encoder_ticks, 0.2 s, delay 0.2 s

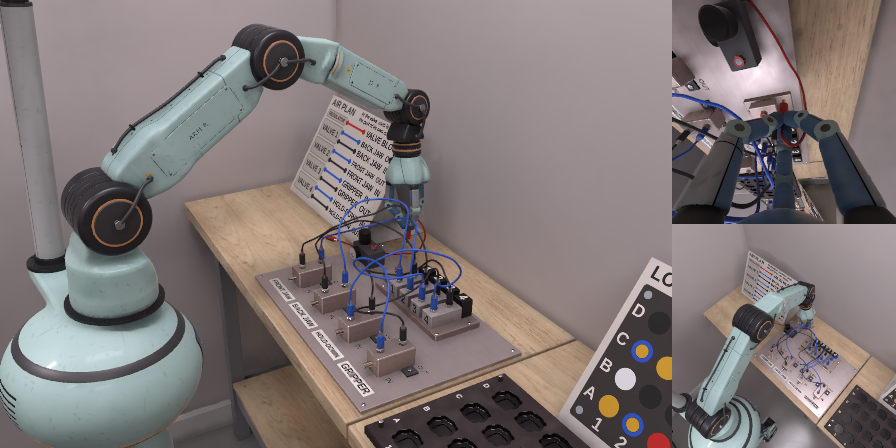R joints 2 47 70 -9 63 54, 607 -56 123, -6 -14 -99, 63 -78 7, 1, tips 0 -9 147, 8 3 147, -7 5 147. Torso joints 318. Camera -279 -1015 755, 53 73 -44, 81 -59 -2
2068,2578,2842,1942,2764,2665,1,0,-9,147,8,3,147,-7,5,147,318

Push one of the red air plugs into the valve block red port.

2065,2567,2880,1911,2759,2691,0,0,3,140,7,3,147,-4,-7,142,318
